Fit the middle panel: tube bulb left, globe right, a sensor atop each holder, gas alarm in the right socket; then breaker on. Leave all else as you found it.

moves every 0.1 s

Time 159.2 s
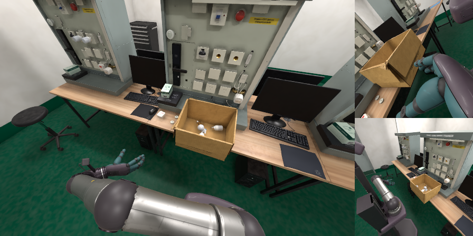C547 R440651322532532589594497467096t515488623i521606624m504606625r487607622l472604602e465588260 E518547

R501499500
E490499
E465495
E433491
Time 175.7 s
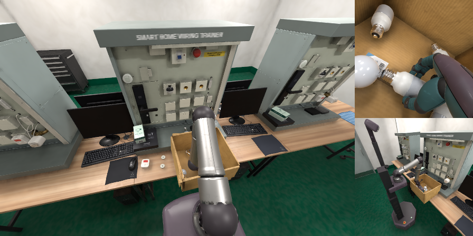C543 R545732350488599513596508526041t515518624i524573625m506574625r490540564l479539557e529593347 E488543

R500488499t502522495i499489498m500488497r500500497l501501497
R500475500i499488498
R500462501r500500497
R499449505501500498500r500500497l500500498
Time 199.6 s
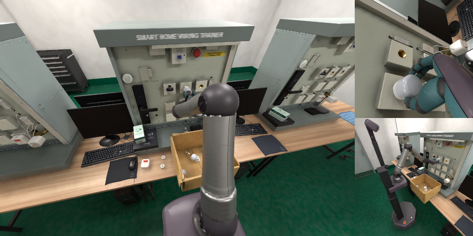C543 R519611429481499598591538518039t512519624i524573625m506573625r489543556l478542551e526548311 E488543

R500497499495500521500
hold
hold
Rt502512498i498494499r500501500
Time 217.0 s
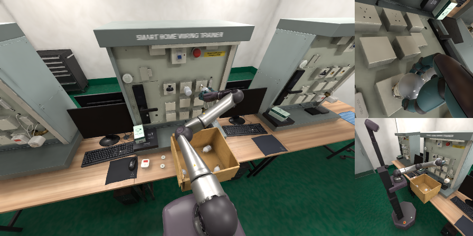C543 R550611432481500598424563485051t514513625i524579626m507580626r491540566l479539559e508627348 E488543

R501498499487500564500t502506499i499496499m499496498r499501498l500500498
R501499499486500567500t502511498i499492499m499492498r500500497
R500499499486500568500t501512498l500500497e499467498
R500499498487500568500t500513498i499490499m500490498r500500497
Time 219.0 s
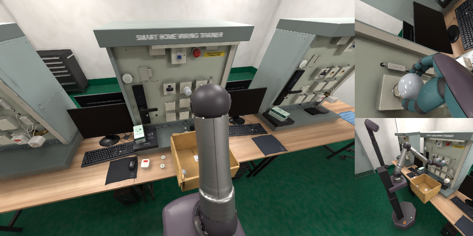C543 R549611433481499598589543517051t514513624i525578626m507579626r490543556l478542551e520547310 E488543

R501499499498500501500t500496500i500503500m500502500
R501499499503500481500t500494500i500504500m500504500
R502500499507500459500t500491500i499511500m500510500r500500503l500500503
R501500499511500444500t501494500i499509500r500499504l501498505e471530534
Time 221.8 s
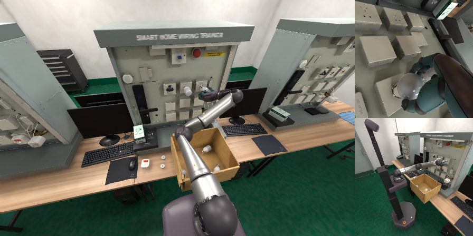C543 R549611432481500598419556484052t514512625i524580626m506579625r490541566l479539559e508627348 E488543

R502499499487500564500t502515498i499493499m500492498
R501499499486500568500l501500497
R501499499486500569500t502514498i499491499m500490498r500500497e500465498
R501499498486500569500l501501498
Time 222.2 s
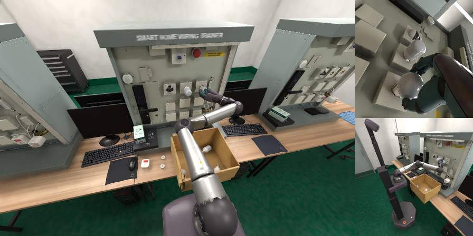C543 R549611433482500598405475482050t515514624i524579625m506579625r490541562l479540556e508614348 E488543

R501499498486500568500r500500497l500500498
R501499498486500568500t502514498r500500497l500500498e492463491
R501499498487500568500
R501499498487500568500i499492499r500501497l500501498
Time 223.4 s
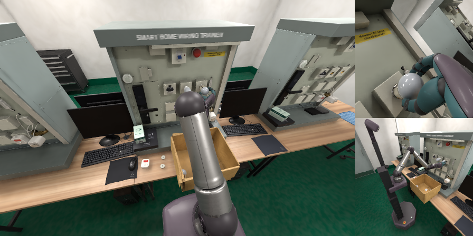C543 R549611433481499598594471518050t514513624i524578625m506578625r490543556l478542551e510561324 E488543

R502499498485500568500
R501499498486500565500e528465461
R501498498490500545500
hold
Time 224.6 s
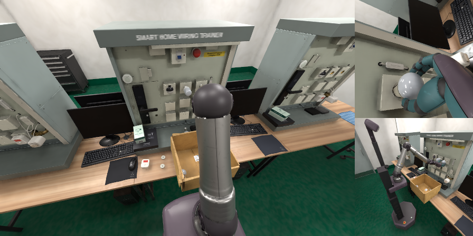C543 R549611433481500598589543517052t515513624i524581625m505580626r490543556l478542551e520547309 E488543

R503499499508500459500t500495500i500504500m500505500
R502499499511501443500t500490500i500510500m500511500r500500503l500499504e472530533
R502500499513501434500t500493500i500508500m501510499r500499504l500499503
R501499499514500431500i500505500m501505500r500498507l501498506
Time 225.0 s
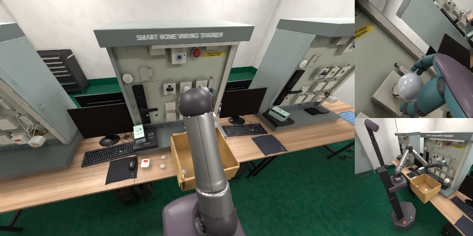C543 R550611433481501598595476518071t515504624i524590625m506591625r490542559l478541554e513555319 E488543

R501498499515500430500r500499504l500500503e473556546
R501499499515500430500r500501503l500500503
R500500499515500430500m500499500r500500502l500500502
R500500498515499430500e491565537
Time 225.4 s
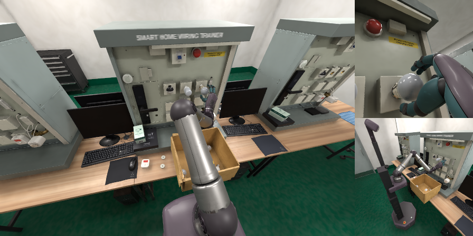C543 R549611433482501598543410509071t515504624i524590625m506590626r490541564l478540558e505574334 E488543

R501500498515499430500
R501500498515499430500r500500502l500500501
R501500499515499430500r500500502
R501500499515499430500r500499501e509553519
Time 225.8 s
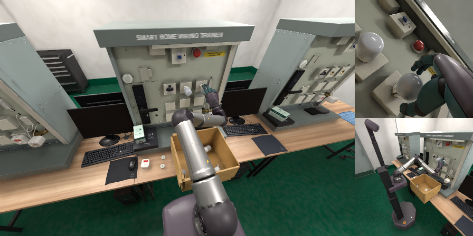C543 R549611433482501598460409493071t515504624i524590625m506590625r490541566l478540559e505594343 E488543

R500500499515499430500r500499501l501499501
R500500499515499430500
R500500499515499431500
R500500499514500431500e506537506
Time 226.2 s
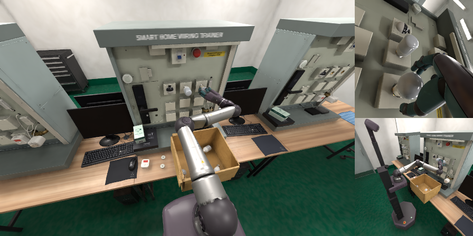C543 R549611433482500598405474482071t515504624i524590625m506590625r490540566l479539560e508610348 E488543

R500500499514500431500
R499499499514500431500
R500499498514499432500e498540499
R500498498513499436500t500507500i500495500m500494500
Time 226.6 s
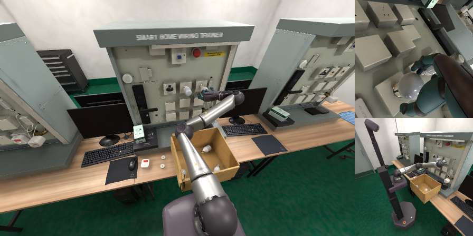C543 R550611433481500598419557485071t515504624i524590625m506590625r490540566l479539560e508623349 E488543

R499499499508499458500t500513500i500488500m500488500
R499498499503500484500m500488500
R501499499500500505500t500511500i500488500m500489500
R501499499497500516500t500502500i500501500m500500499r500500499
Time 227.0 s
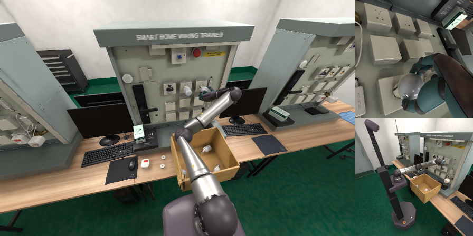C543 R549611433481500598433573487051t514513625i524579626m507579626r490540566l479539560e508629348 E488543

R501498499494500534500t501508500i499500500m500498499r500500497l500500498e503481502
R501498499490500552500t502514498i499497499m499495498
R501499499487500565500t502512498r500500497l501500497
R500499499486500569500t502514498i499491499m500490498r500500497l501501497
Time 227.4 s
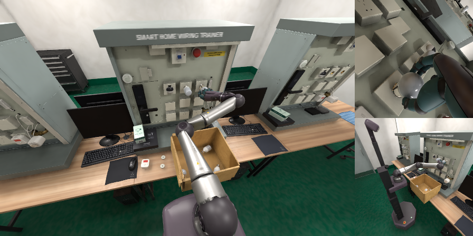C543 R549611433481500598403517482050t515515624i524581625m506581625r490540563l479539557e509620349 E488543

R500499499486500569500r500500497e500466498
R500499498486500569500t501513498r500500497l500500498
R500499498486500568500t500514498r500500497l500500498
R500499499486500568500e492463491
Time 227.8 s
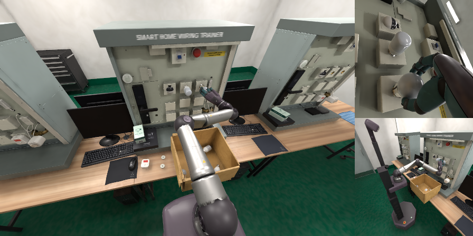C543 R549611433482500598425436486050t516515624i524579625m507579625r491540560l479539554e508607347 E488543

R501499499487500569500r500501497l500501498
R501499498487500569500
R501499498486500569500e492451480
R501499499486500568500t499515498i499493499r499501499l500501498
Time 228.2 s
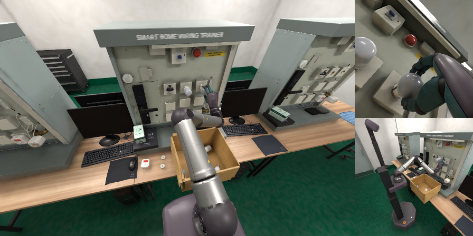C543 R549611433481500598500400500050t516514624i524579625m507579625r491541557l479540552e505591342 E488543

R501499499486500568500
R501499498486500569500
R501499498486500569500i499495500m499493499r500501499e511440463
R502500499486500568500
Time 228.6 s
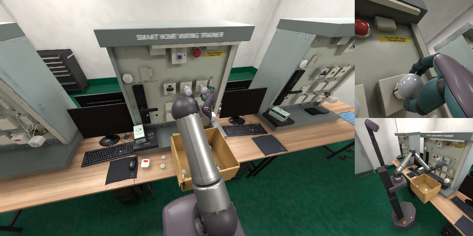C543 R549610433481499598575436514050t510514624i525578625m507579626r490542556l478541551e507570331 E488543

R502500499486500565500t505516498r500502499l500501500
R501499499487500560500t509516498i499494499
R500497498488500554500t513515499
R499494498490500548500t517514499i499494499m500497499
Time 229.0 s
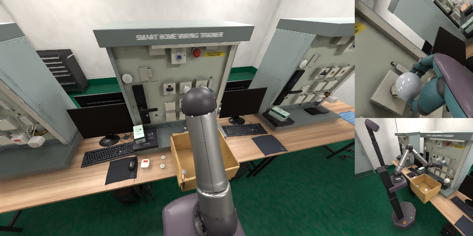C543 R549612433481500598598497519045t504517623i524578625m506575625r490543556l478542551e514554317 E488543

R500494498492500541500t519514499e516479475
R501494499493500534500i498493499m500496499
R501498500495500522500m500492498
hold
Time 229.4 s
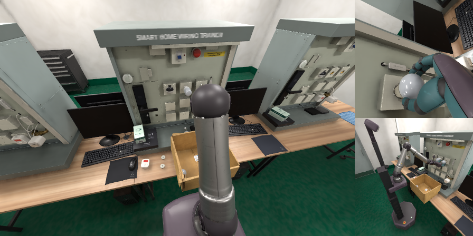C543 R549610434481499598589541518049t515515624i524578625m507581626r490543556l478542551e520547310 E488543

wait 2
R500501499t506511499i498496499m499492498
R501502496t502504500i499499500m500497500
R503502488t500499500i500501500m500501500
R504501478t500497500i500503500m500503500
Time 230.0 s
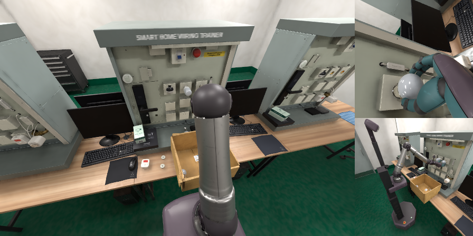C543 R549611433481500598589542517051t516513624i524580625m507580626r490543556l478542551e520547309 E488543

R506500467t499495500i500505500m500506500
R504502461499500499500t499485500i500515500m500515500r500498504l501498503
R492511458497499497500m500512500r500499503l500499503
R478521458495498495500r500498507l500499504
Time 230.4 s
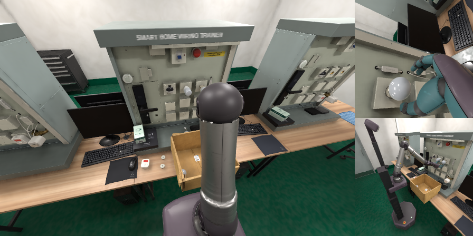C543 R550611422481501598589542517070t515505625i524589626m507591626r490542558l478541552e522542301 E488543

R465529458494497494500i499503500r500500504l500499502
R460532458493496493500r500500504l501497504
R458534458492496493500r500500502l501498503
R458534458492496493500r500500502l501499503
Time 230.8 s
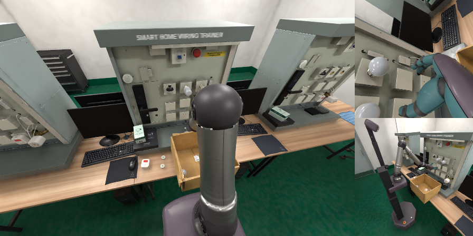C543 R536624405477512597592536517082t515498624i524595625m507595626r490541563l479538557e518541297 E488543

R458534459492496493500
R458534459492496492500r500499501
R458534458492496492500r500499501l500501501
R458534458492496492500
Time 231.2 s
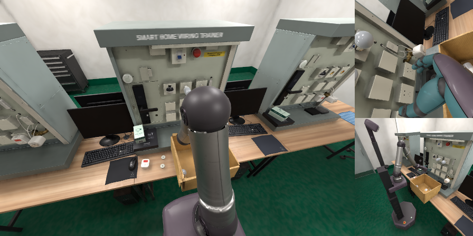C543 R522635393475522594594530518082t515498624i523595626m507595626r490541565l479538559e512541296 E488543

R458534458492496493500r500500501
R458534458492496493500e469511503
R458535458492496493500
R457534458492496493500
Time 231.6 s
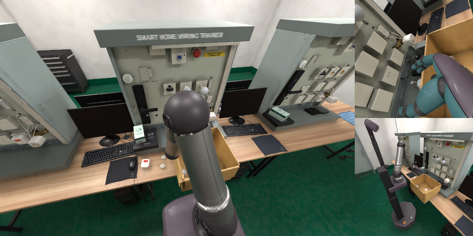C543 R505650376473536589595522521082t515498624i523595626m507595626r490541566l479539559e502545297 E488543

R458534459493497493500
R458534459493497492500t500499500i500501500m499501500
R458534459492496492500
R458534459492496493500
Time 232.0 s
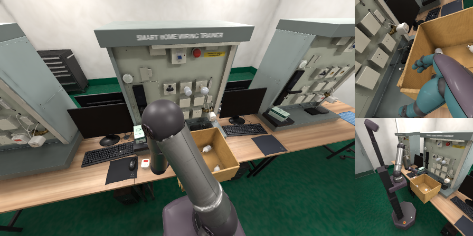C543 R491661363473545585596516522083t514498624i524596626m506596626r490541566l479539559e489552299 E488543

R459534459492496493500
R460536460492496493500
R464538465492496493500
R470541471492496493500
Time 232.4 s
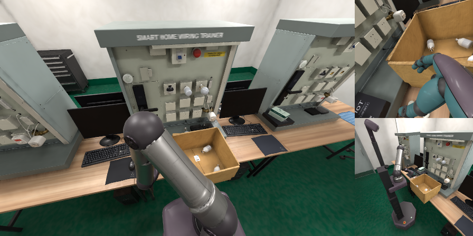C543 R476674349474555579596509526084t514497624i524596626m506596626r490541566l479539559e477561299 E488543

R480545480493497494500
R488550488493497494500
R497554497494497494500
R503557503494497495500
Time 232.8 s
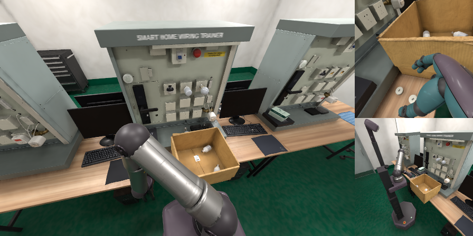C543 R468694342476565572596503529084t514497624i524596626m506596626r490541566l479539559e466575302 E488543

R508556509495497496500
R508553512496498497500
R506548515497498498500e488543512
R504542517498499498500
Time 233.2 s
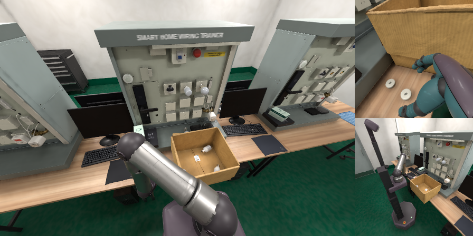C543 R471713346477570568595500532084t514497624i524596626m506596626r490541566l479539559e460593308 E488543

R503538518
R503533518
R502522512
R501510506
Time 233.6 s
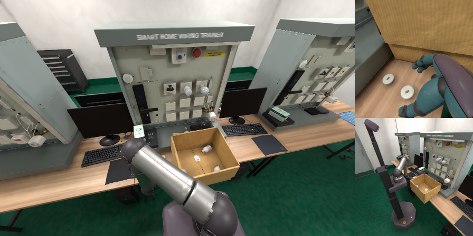C543 R471725352478571567595499532084t514497624i524596626m506596626r490541566l479539559e459604311 E488543

R501501501
hold
hold
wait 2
Rt501499500i499501500m500494499
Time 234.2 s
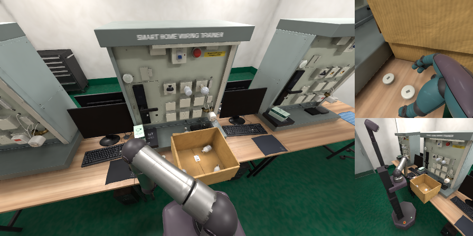C543 R471726353478571567595500532084t514497624i524596626m506596626r490541566l479539559e459605312 E488543

Rt500496500i496505500m499472491
Rt501493500i494508499m499457474
Rt500492499i493507498m500459458
Rm501475459
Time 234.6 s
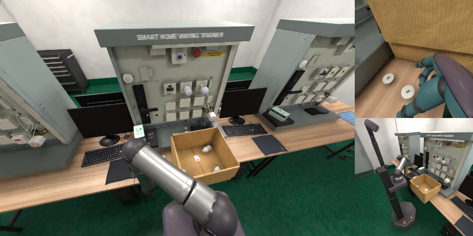C543 R471726353478571567595500532072t515489624i517604625m505549592r490541566l479539559e459605311 E488543

Rm501490475
Ri499503499
Rm500499497
Rt500505501i500494500
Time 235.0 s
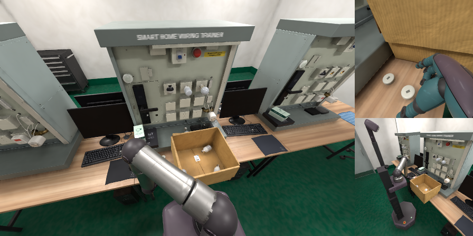C543 R471726353478571567595500532070t515488623i515604624m506543575r490541566l479539559e459605311 E488543

R501501500t500511501i500488501
R501504502t500515501i500487501
R500508504t500513500i500488500
R499511506t500512500i500488500
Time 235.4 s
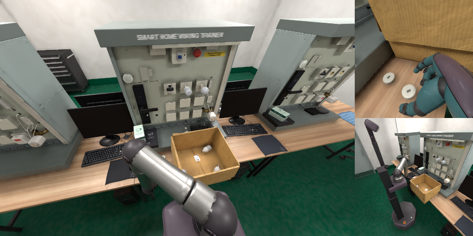C543 R471728354478571567595500532046t515504624i515587625m506543575r490541566l479539559e459606312 E488543

R499515507t500504500i500499500
R499516508500500501500t500507500i500495500m500500499r500500499
R500515505t500504500m501500500r500499500
R500511502i500496500
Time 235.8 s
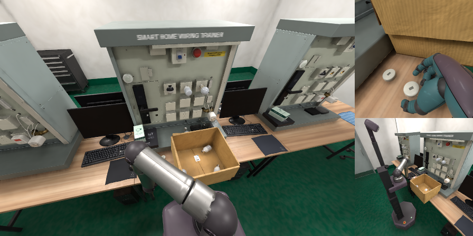C543 R470734356477571567595500532036t515511624i515581625m506543574r490540566l479539559e459611313 E488543

R500508499t500504500i500496500
R500506499t500509500i500492500
R501504499t500510500i500488500r500501500
Rt500510500i500488500
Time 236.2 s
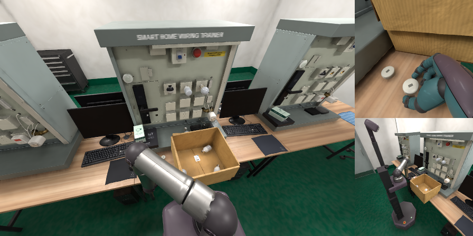C543 R470736356477571567595500532025t515519624i515574626m507543574r490540566l479539559e458614313 E488543

R501501499t500510500i500488500m499500500
Rt500510500i500494500
Rt500501499i500496499
Rt500505498i501492497m500500498r500500498l500500498
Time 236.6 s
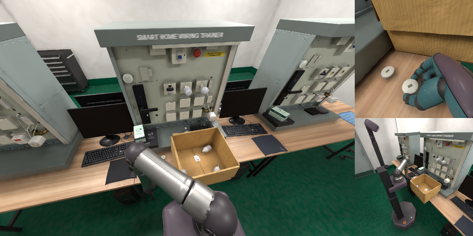C543 R470736357477570567595500532018t515523625i515568626m506543574r490541566l479539559e458614314 E488543

Rt500509497i501487496m500500497r500500497
R501499500i501489497l501500497
R501495500t500512497i501488497m500500497r500500497
R501489498m500500497r500500497l501501498
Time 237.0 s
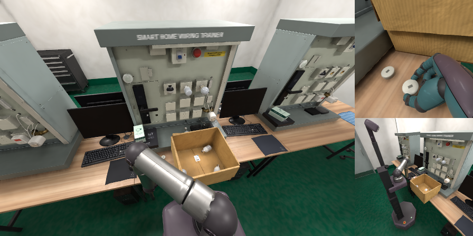C543 R470735357477571567595500532017t515522624i515567625m506543571r490540562l479539556e458614314 E488543

R503476492t500508499i501492499m500500497l500500498
R506464484t500505499i501495499m500500497r500500497l500500498
R509453477m500500497r500501498l500500498e501454487
R511446472t501506499i501494498l500501499
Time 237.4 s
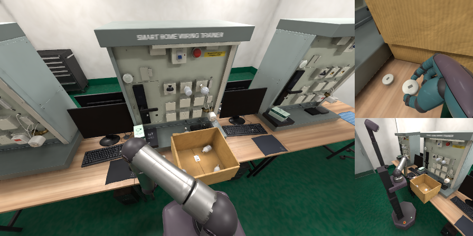C543 R472723351477571567595501532018t515522624i515567625m506544567r490541559l479540554e459603311 E488543

R512440469t501508499i501493498m500501498r499501499l500501499
R513438468t501509499i501492498m500501498r499501498l500501499
R513437468t501510498i501491498m500501498l500501498
R513437470501500500500t501511498i501489498m500501498r500501498
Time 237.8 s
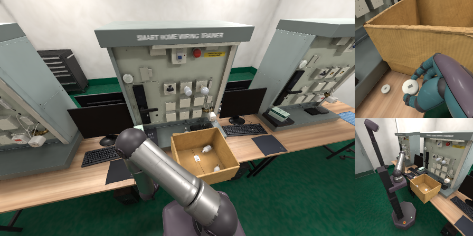C543 R476704341477571567595501532018t515522624i515567625m506545565r490542558l478541553e463582305 E488543

R514438476t501512497i501488497
R516440483t501511498i502488497m500500499r500501499
R518442492m500500499r500501499
R519444501501500500500l500500499
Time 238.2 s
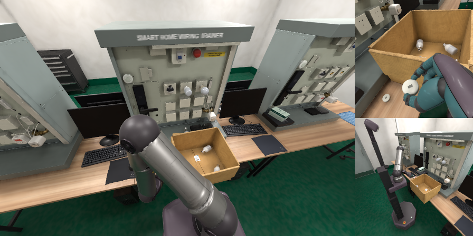C543 R481679334477570567595500533018t515523624i515567625m506545563r490543556l478542551e476561298 E488543

R520447511
R522449520
R524451531501501501500t501510498i501490497
R525453539t501506499i501494499
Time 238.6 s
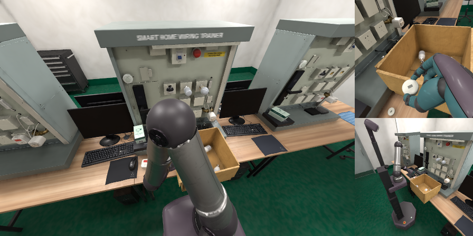C543 R489661342476570568595501532018t515522624i515567625m506545563r490543556l478541551e496545291 E488543

R527454545502500500500t501505499i500495499m500499502r500499501l501500502
R527455548502500500500m500499503r500499502
R528455550t500506499i500493498l501499502
R528456550t500508499i501492498m500500501
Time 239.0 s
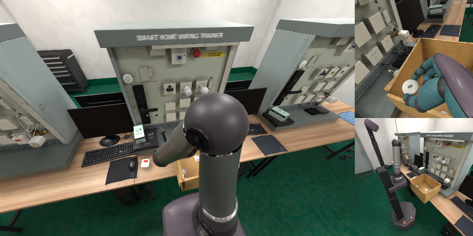C543 R498645360476569568595501532018t515522624i515567625m506544565r490542558l479541553e514537283 E488543

R528455550502500501500t500509499i501491498m500501499r500500499l500500499
R528455550t501510498i502490498r500501498
R528455550t501511498i502489497m500501498
R528455550t501512498i502488497l500501499
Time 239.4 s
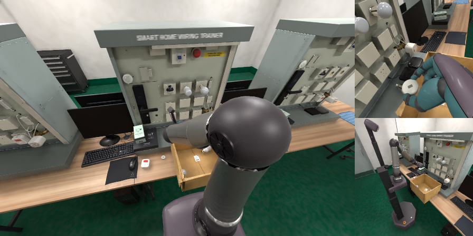C543 R508630378476568569595501532018t515523624i515567625m506545564r490543556l478541551e523535276 E488543

R528455550502500500500
R528455550t501510498i501490498
R528456550t501508498i501491498
R527456550t501510498i501490498
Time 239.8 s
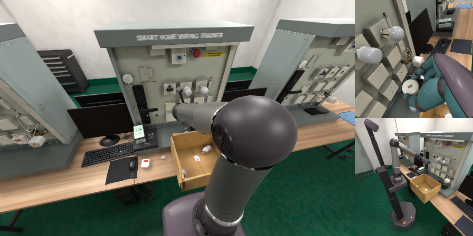C543 R518614396476567570595501532018t515523624i515567626m506545563r490543556l478542551e525535276 E488543

R525457550502500500500t501508499i501491498
R522458551t501510498i501490497
R515463551t501511498i502489497
R507468552501500501500i502488497
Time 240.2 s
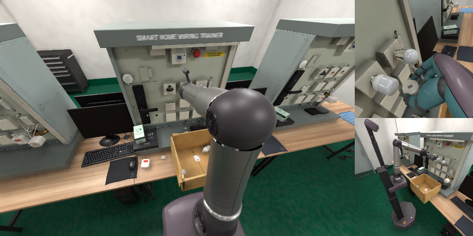C543 R525600414476566571595500532018t515523624i515567625m506545563r490543556l478542551e524536284 E488543

R497475553i502490498
R490480553t501512497i501489497e490516543
R486485552
R484489549i501488497
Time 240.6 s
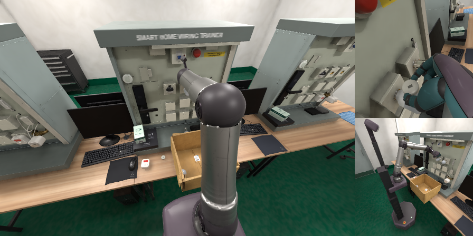C543 R521593434475566571595501532018t515523624i515567625m506545563r490543556l478542551e522541299 E488543

R486495542t501511498
R488502534
R491506528
R491507525t500508499i501492498
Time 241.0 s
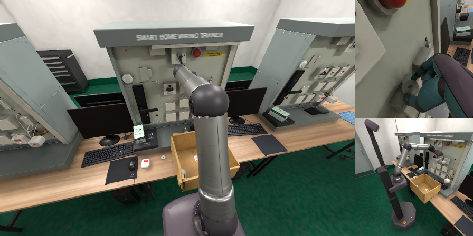C543 R517594446475566571595501532018t515523624i515566625m506545563r490543556l478542551e520548311 E488543

R495505517t501505499i501495499m500500501l501499501
Rm500499502r500499502l501499502
Rm500499503
Rt500506499r500499502
